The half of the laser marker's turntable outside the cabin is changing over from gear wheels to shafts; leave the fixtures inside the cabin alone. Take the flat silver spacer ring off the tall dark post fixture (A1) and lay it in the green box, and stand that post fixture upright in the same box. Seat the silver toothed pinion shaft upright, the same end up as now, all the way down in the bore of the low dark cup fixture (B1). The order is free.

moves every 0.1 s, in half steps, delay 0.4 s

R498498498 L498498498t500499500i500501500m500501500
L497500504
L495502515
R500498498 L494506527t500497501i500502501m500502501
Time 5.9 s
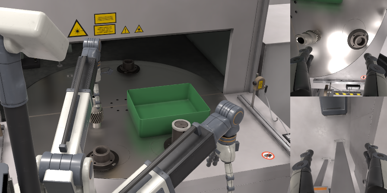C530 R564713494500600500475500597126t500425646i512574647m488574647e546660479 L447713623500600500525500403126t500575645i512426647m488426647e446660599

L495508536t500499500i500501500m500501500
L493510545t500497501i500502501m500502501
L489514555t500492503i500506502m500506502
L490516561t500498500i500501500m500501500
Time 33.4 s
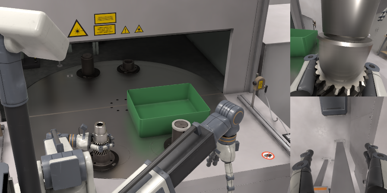C530 R564713494500600500475500597126t500425646i512574647m488574647e546660478 L466750590600506504505497400015t500522643i512490643m488488643e412736565

hold
hold
L498498498
hold
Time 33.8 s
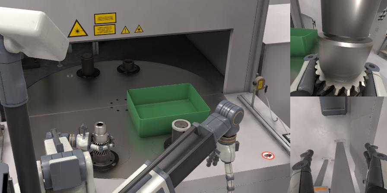C530 R564713494500600500475500597126t500425646i512574647m488574647e546660478 L466750590600507504504496400015t500522643i512490643m488488643e412736565

L498500498
L498502498
L498504498
L498506498
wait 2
L498506498502500492500t500489496i500505498m500506498
L499500496t500499500i500500501m500501500
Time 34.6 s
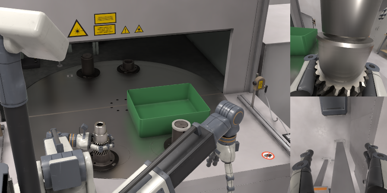C530 R564713494500600500475500597126t500425646i512574647m488574647e546660479 L466751590600509504504496400015t500522643i512490642m488488643e413735565

Lt500501500i500498500m500498500
L499500496t500502500i500498500m500497500
Lt500502499i500497499m500497500
Lt500507501i500487502m500488502
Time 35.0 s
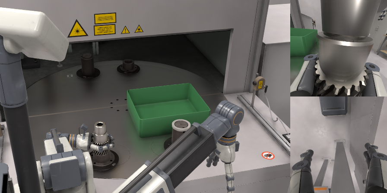C530 R564713494500600500475500597126t500425646i512574647m488574647e546660479 L466750590600506504504497400016t500522643i512490642m488488643e412736566

Lt500520502i500472503m500474503
L500500498t500532501i500463503m500463502
Lt500527501i500461500m500462500
Lt500524500i500472500m500472500
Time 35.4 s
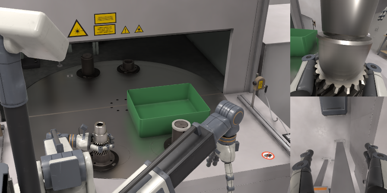C530 R564713494500600500475500597126t500425646i512574647m488574647e546660479 L466750590600506504504497400025t500527643i512486643m488484643e412736565

Lt500513500
Lt500506500
Lt500501500
hold
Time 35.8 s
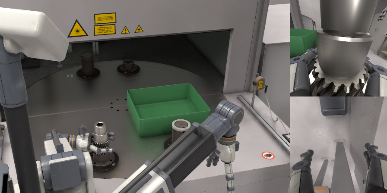C530 R564713494500600500475500597126t500425646i512574647m488574647e546660479 L466751590600506504504497400093t500556645i512447646m488446646e412737565

hold
hold
hold
hold
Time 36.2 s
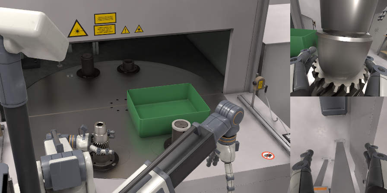C530 R564713494500600500475500597126t500425646i512574647m488574647e546660479 L466751590600505504504497400112t500565645i512436646m488436646e412737565

hold
hold
hold
L500498500
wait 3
L494492499502500500500t500502500i500497500m500498500
L488482500t500503500m500497500
L484472497504500503500t500505500i500495500m500495500
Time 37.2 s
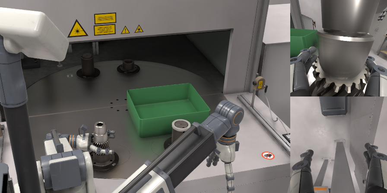C530 R564713494500600500475500597126t500425646i512574647m488574647e546660479 L466751590600506504504497400112t500565645i512436646m488436646e412737566

L484464497503500505500t500502500i500498500m500498500
L482452496502502509500t500505500i500496500m500496500
L482442498502502511500t500502500i500498500m500498500
L482432500501504515500t500504500i500496500m500496500
L484422501500504518500
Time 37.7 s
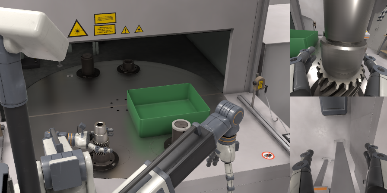C530 R564713494500600500475500597126t500425646i512574647m488574647e546660479 L464748590600506504504498400118t500568645i512433646m488433646e411734565

L489416506500502522500t500503500i500497500m500497500
L496416511501502527500i500499501
L503426517500502529500m500499501
L510436520500500531500
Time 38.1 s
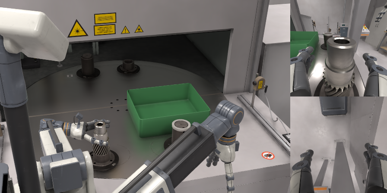C530 R564713494500600500475500597126t500425646i512574647m488574647e546660479 L460736590599515502503500400126t500572645i512429646m488429646e409721566

L516444520500498531500
L527452518500496529500m500501500
L539466518500494529500
L551478522498490528500
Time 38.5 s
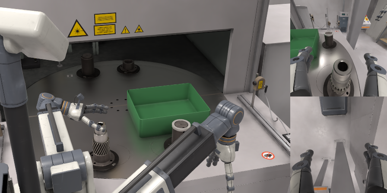C530 R564713494500600500475500597126t500425646i512574647m488574647e546660479 L459722592595532501501500400126t500575645i512426646m488426646e410699568

L560490524498486528500
L569498522499484526500
L571502521499484526500
L571502523497484526500
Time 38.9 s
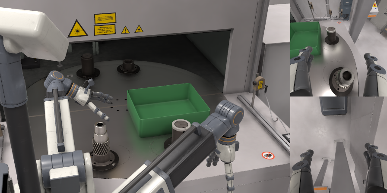C530 R564713494500600500475500597126t500425646i512574647m488574647e546660479 L464711597583555503503500400126t500575645i512426647m488426647e419682571

L571502523497484526500
L573502523495484525500t500499500
L572504519495482525500
L569506514495480524500t500499501m500501501
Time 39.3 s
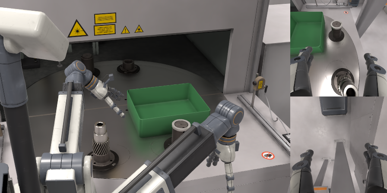C530 R564713494500600500475500597126t500425646i512574647m488574647e546660479 L476711602571570509513500401126t500575645i512426647m488426647e436674573

L566506505494476517500t500495502i500503501m500504501
L567506501495474515500t500498500i500503500m500503500
L564508499495472513500t500494502i500504502m500504502
L562508496495472513500t500499499i500501499m500501499
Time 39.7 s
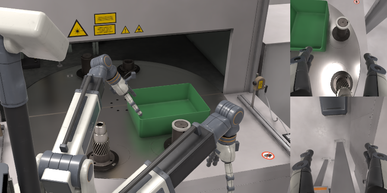C530 R564713494500600500475500597126t500425646i512574647m488574647e546660479 L494712608552584514526500404126t500575645i512426647m488426646e457669576

L560508496494472511500t500497501i500502501m500503501
L560508498494472511500t500490503i500508502m500508502
L559508500492474511500t500500499i500499500m500499500
L557508499492476509500t500493501i500505501m500504501
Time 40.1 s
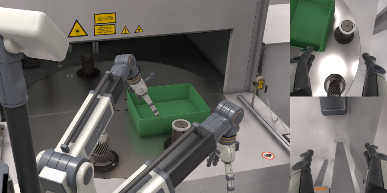C530 R564713494500600500475500597126t500425646i512574647m488574647e546660479 L508715610538591519544500410125t500571646i512429648m488430647e475667576

L553512501494476509500t500504497i500497498m500498498
L551518500494478507500t500502498i500500498m500500498
L546524503495482505500t500503498i500499498m500499498
L540530504495484503500t500497500i500501500m500501500
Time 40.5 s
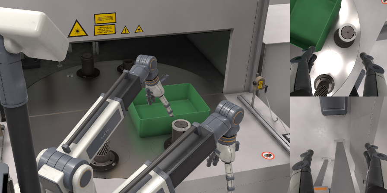C530 R564713494500600500475500597126t500425646i512574647m488574647e546660479 L521717610525595520562500421113t500564648i512434649m488434649e493667577

L533532507495486503500t500487502i500507502m500507502
L529530508498490502500t500498500i500501500m500501500
L523524509498492502500t500497501i500503501m500503501
L519520506498494502500t500506498i500498498m500498498
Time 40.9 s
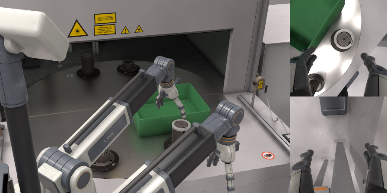C530 R564713494500600500475500597126t500425646i512574647m488574647e546660479 L531721610518597519573500431116t500567646i512433647m488434647e507669579

L516516503498494502500t500501500i500499500m500499500
L512512500t500494501i500504501m500504501
L506504499500498500500t500502499i500500499m500499499
Lm500499499
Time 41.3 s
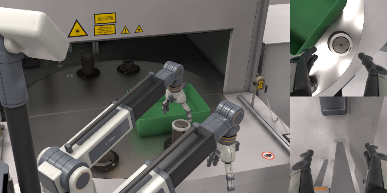C530 R564713494500600500475500597126t500425646i512574647m488574647e546660479 L538728612514597518579500439106t500560647i512437648m488437648e515674583

hold
hold
Lt500501500
hold
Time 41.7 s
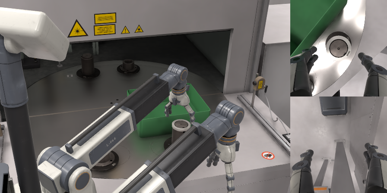C530 R564713494500600500475500597126t500425646i512574647m488574647e546660479 L542732613512598517581500442104t500560647i512438648m488438648e518677584

L498500500t500499500i500501500m500501500
L500508500
L502514500t500497501i500502501m500502501
L502518500t500492501i500506501m500506501
L502520502t500497501i500503501m500502501
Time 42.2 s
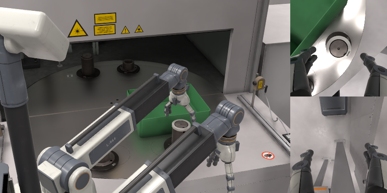C530 R564713494500600500475500597126t500425646i512574647m488574647e546660479 L542732613512598517581500442112t500565645i512436646m488436647e518677584

L502522502t500489501i500510501m500509501
L502520502t500502500i500499500m500498500
L502516502t500494501i500506501m500506501
L502512502t500503499i500498499m500499499
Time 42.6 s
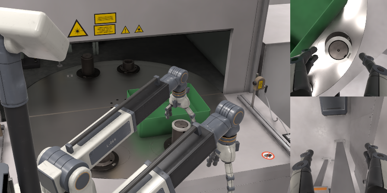C530 R564713494500600500475500597126t500425646i512574647m488574647e546660479 L542736614512598517581500442104t500560646i512439647m488439647e519679584

L500510500t500497500i500503500m500503500
L500506498t500503499i500498499m500498499
Li500498499
Lt500503499
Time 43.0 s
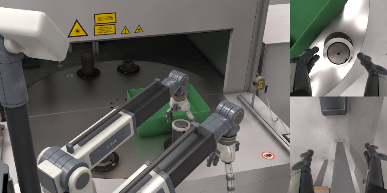C530 R564713494500600500475500597126t500425646i512574647m488574647e546660479 L543741615512598517581500442096t500556647i512444648m488443648e519684585

Lm500499499
hold
Lt500494500i500505500m500503500
Lm500504500
Li500505500m500505500
